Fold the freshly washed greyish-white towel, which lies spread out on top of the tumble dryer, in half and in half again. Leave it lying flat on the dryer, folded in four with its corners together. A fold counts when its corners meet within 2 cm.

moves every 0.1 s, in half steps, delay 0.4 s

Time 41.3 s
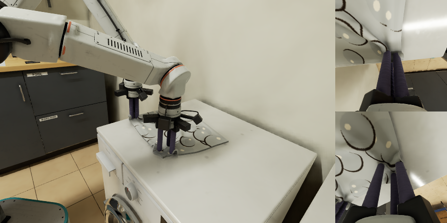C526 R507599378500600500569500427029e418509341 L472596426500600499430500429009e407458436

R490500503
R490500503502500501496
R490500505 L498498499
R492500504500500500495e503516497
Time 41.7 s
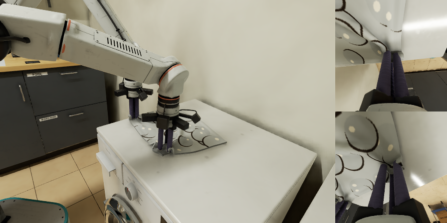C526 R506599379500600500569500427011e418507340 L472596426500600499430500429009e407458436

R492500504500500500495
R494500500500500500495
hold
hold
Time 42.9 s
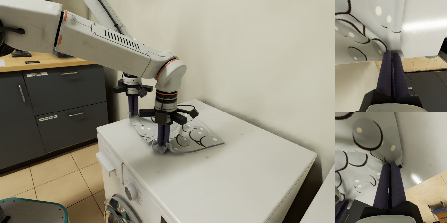C526 R504594380500600501570501428009e418503338 L471591424501600499431500427009e403455435

R489456489500496500500 L488458487502496501500
R490452488500496500500 L488456487500496500500
R490452488500496500500 L486456486500496500500
R487452489500496500500 L486454486499496502500
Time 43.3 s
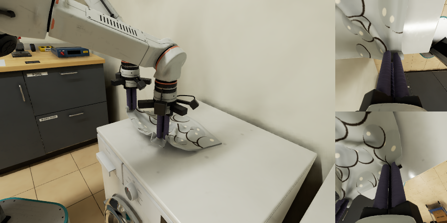C526 R503586378500600501572500430009e416496337 L470583423501600500433500426009e398451434

R486450486499496502500 L487452484
R487446484499496502500 L485450484500496500500
R484448486500496500500 L481450482e471482485
R482448485500496500500 L479450482500498500500
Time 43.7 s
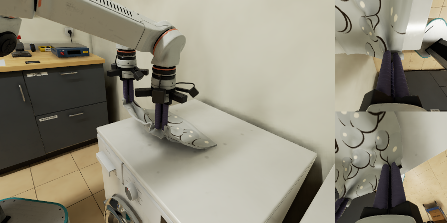C526 R501576376500600500574500433008e414488334 L467573420500600500435500424009e392446433

R481448482 L479450482500498500500
R479448482502496501500 L478450479499496502500
R479448482 L478452479
R479450482500496500500 L477452481500498500500
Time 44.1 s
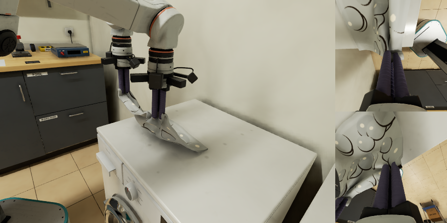C526 R498564373500600500576500435008e410480331 L464562416501600500437500423009e383442430

R477452481 L477452481500496500500
R477450481499496502500 L477454481
R477452481 L475454480500498500500
R477456481500498500500 L475456480500498500500
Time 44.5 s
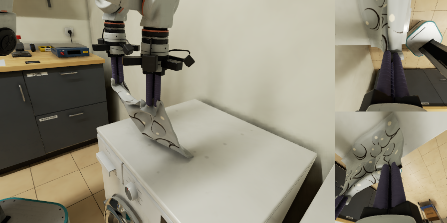C526 R494553370500600501578500437008e406472327 L459552412501600500438500422009e375438429

R479460482500498500500 L479462482e483494506
R480464484500496500500e492488482 L481468482499498502500e500498547
R482468485 L480468484e513504586
R480468486 L480466486500498500500e515508591
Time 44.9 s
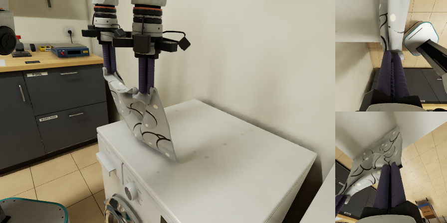C526 R490543365500600501579500438008e401465323 L454542408501600500440500420009e367435428

R476466485499498502500 L478464485500496500500e513510573
R473464479 L475466482e510510555
R474468478500498500500 L476468478500498500500e509510540
R476470478 L478472479e510508531
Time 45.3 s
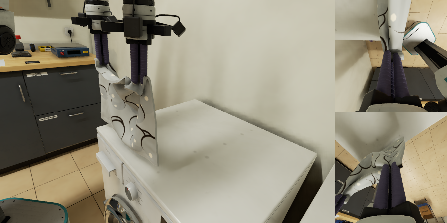C526 R486536362500600501580500440008e397460319 L451535404501600500441500419009e366435443

R477472483 L479474482e510508525
R480474486500498500500 L480476484499498502500e508508520
R481478487 L481478487e507506515
R481480487 L481482487500498500500e506504513
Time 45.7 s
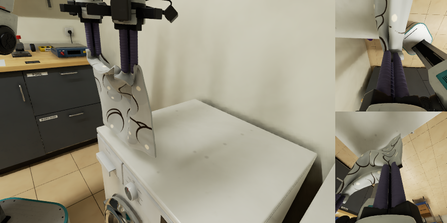C526 R481529358500600501581500441008e392455315 L446528401501600500442500418009e366437454

R485484490 L485486490
Le507504503
hold
hold
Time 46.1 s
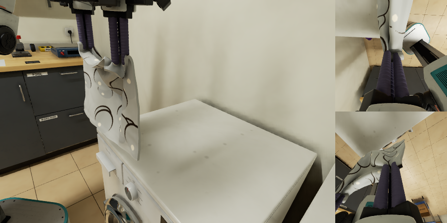C526 R477524355500600500581500442008e388451313 L442524398501600500443500418009e366438458

hold
hold
hold
R496496499 L494498498
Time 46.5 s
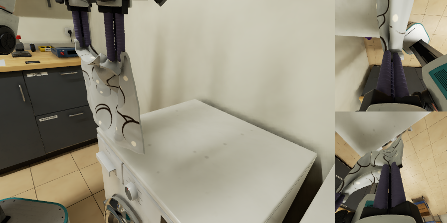C526 R476523355500600500581500441008e387451312 L441523397500600500443500418009e367438458

hold
hold
hold
hold
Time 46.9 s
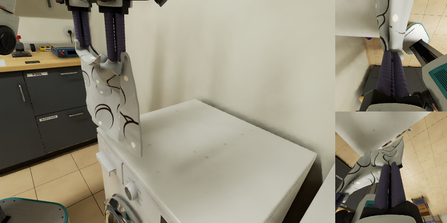C526 R476523355500600500581500441008e387451312 L441523397500600500443500418009e366438459

hold
hold
hold
hold
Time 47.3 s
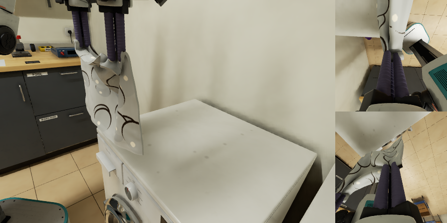C526 R476523355500600500581500441008e387451312 L441523397500600500443500418009e366438459

hold
hold
hold
hold
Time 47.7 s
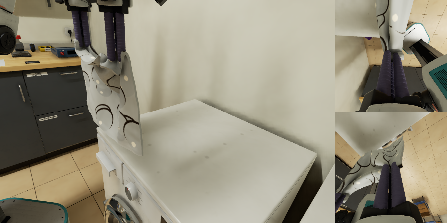C526 R476523355500600500581500441008e387451312 L441523397500600500443500418009e366438459

hold
hold
hold
hold
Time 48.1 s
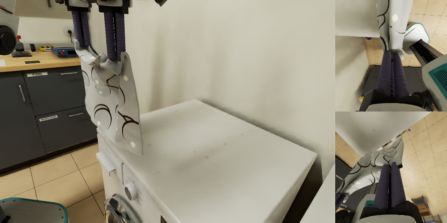C526 R476523355500600500581500441008e387451312 L441523397500600500443500418009e366438459

hold
hold
hold
hold
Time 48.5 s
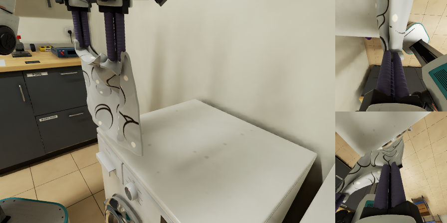C526 R476523355500600500581500441008e387451312 L441523397500600500443500418009e366438459

hold
hold
hold
hold
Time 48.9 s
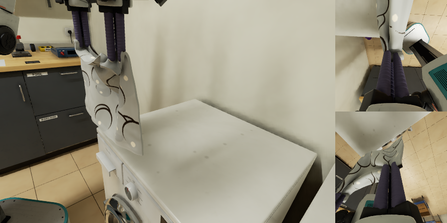C526 R476523355500600500581500441008e387451312 L441523397500600500443500418009e366438459

hold
hold
hold
hold
hold
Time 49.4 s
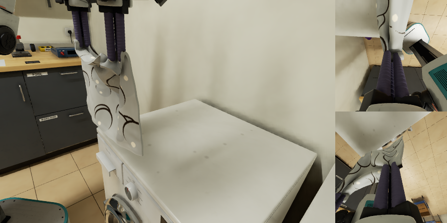C526 R476523355500600500581500441008e387451312 L441523397500600500443500418009e366438459

hold
hold
hold
hold
hold
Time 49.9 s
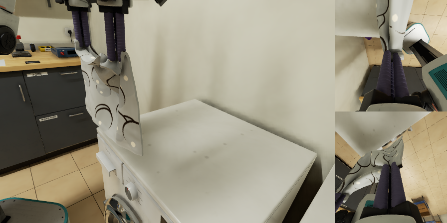C526 R476523355500600500581500441008e387451312 L441523397500600500443500418009e366438459

R496508500 L496510500e512506507
R493518502 L493520502e520510516
R495524502 L495524502e528514523
R497524503 L496526505e532520529
R496526505 L496528505e533524532
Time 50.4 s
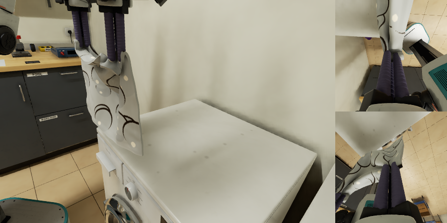C526 R476524355500600500581500441008e387451312 L441524397501600500443500418009e367439459

R495528507 L497528507e533526532
R498526510 L498524510e533526532
R502524511 L502522511501500498500e533528532
R511520517503498499500 L511522517e534528530
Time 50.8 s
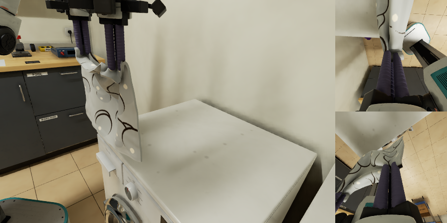C526 R476530356500600500581500442008e388451312 L440530398500600500443500418009e372443466

R519518522503498497500 L521520523503500497500
R529518526504500495500 L529516526e521518512
R532518529 L531516526503498497500
R532518529502500494500 L530518528504498495500
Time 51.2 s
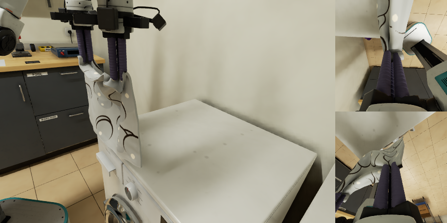C526 R477536359500600501581501442008e390453314 L442536401501600500443501418009e379449473

R529518526502500494500 L531520526504500495500
R529518526505500493500 L530520524502500494500
R529522526507500494500 L530520524505500493500
R530522524507500494500 L529522526505500493500
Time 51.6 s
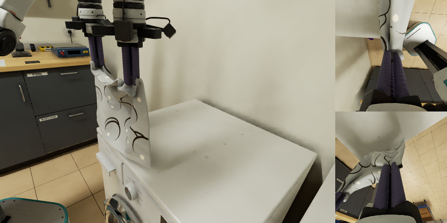C526 R484540365502600503581500442008e396459319 L449540407503600503444504417009e382451475

R530522524505500493500 L530522524505500493500
R528522523505500493500 L530522524505500493500e520514503
R527522521505500493500 L528522523505500493500
R525524520505500493500 L525524520504500495500
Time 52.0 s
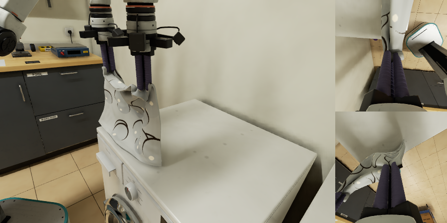C526 R491545371506600506581499442008e401464322 L456546413507600505444508418009e385454476

R525524520504500495500 L523524517504500495500
R523524517504500495500 L522524517504500495500
R522524517 L521524518504500495500
R518524515502500494500 L520522516e520518503
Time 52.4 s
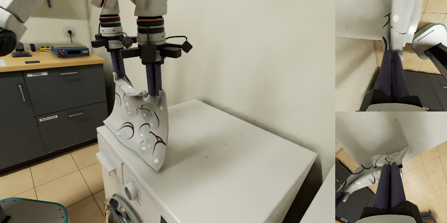C526 R498551377510599509581497441008e405470326 L463551419511599508444513418009e388456477

R516526514504498495500 L518524515501498496500
R514524514 L514524514502498494500
R513522511503500497500 L513522511
R514520509 L513520511503500497500
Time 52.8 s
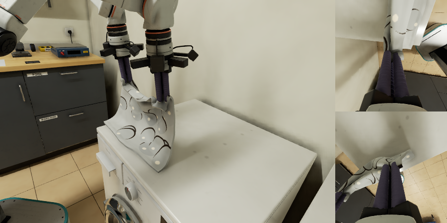C526 R503557381513599511581496441008e408476329 L468557423513599510444516419009e391459478

R512520509501500496500 L511518511
R510516508501500496500 L510516508
R506512507 L506514507501500496500
R501506503 L503506503
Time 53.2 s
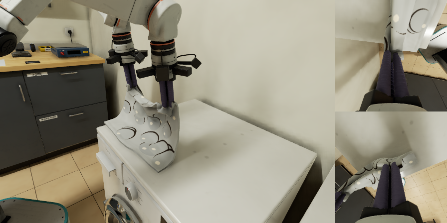C526 R507563384514598513581496442008e411482331 L472563426515598512445518419009e394461478

hold
hold
hold
hold
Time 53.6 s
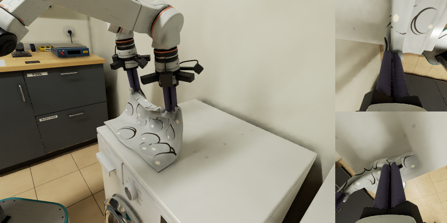C526 R509566386516598513581495442008e412485333 L474566428517598513445520419009e395462477

hold
hold
R499498497 L501498498
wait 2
L496496499
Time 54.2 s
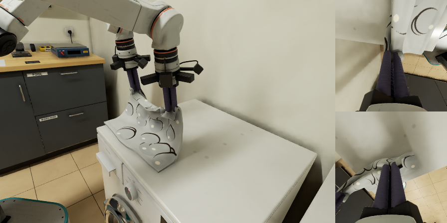C526 R509566386516598513581495442008e412485333 L474566428517598513445520419009e395462477

Le507508503
hold
R496498499
hold
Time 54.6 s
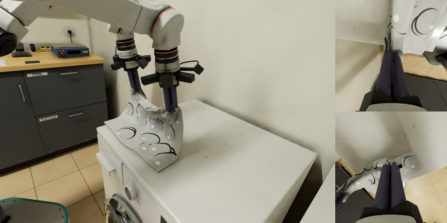C526 R510566386516598513581495442008e413485333 L475566428517598513445520419009e395462477

hold
hold
R499504497 L501504498500500500500
R501510496501500498500 L501510498499500502500
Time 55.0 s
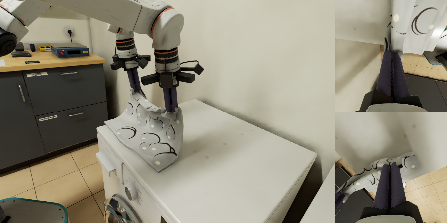C526 R509566386516598513581495442008e413485333 L474566428517598513445520419009e395462478

R503516497 L503516497
R503518497501500498500 L503518497499500502500
R503520497 L501520496499500502500
R504522495501500498500 L500522496497500501500
R501524496501500496500 L500526496497500503500
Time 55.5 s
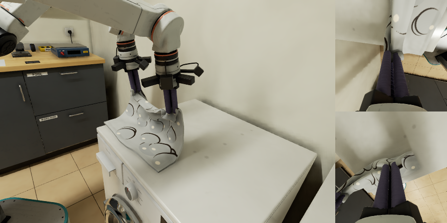C526 R510569386516598513581495442008e413486333 L475569428516598512445519419009e397463478

R500526496 L500526494497500503500
R498526493498500499500 L498528493497500503500e523524502
R496530492495500502500 L495530492497500503500
R492530493494500504500 L492532488496500505500
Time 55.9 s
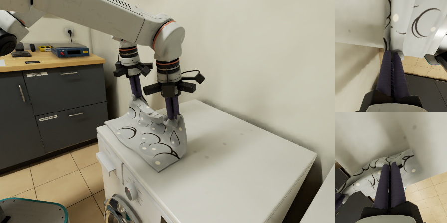C526 R512574385518597514581494441008e414488333 L476574427514599511445516418009e400466477

R491532490496498505500 L490530486494500504500
R492530486496498505500 L488530485493500506500
R488530485494500504500 L487528484495500507500
R486526486493500506500 L487524484496500505500
